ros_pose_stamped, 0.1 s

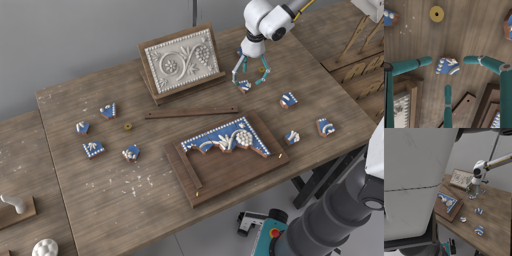R 403 -409 53, -1 0 -100, -48 88 0, 71, tips 0 -42 199, 36 21 200, -36 21 199. Base. Camera 264 446 997, 21 -50 -84, -92 -39 0
pose: {position: {x: 0.4027, y: -0.4091, z: 0.0525}, orientation: {x: 0.249, y: -0.968, z: 0.000, w: 0.003}}
gripper: {position: 0.0705}
thumb: {thumb_x: 0.0000, thumb_y: -0.0419, thumb_z: 0.1994}
index: {index_x: 0.0360, index_y: 0.0206, index_z: 0.1995}
middle: {middle_x: -0.0361, middle_y: 0.0208, middle_z: 0.1993}
base: {forward: 0.0000, left: 0.0000, turn_left: 0.000}

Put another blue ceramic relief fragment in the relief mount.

pose: {position: {x: 0.4045, y: -0.4082, z: 0.0308}, orientation: {x: 0.249, y: -0.968, z: 0.000, w: 0.002}}
gripper: {position: 0.0657}
thumb: {thumb_x: 0.0000, thumb_y: -0.0394, thumb_z: 0.1992}
index: {index_x: 0.0327, index_y: 0.0187, index_z: 0.1993}
middle: {middle_x: -0.0329, middle_y: 0.0188, middle_z: 0.1991}
base: {forward: 0.0001, left: 0.0000, turn_left: 0.000}
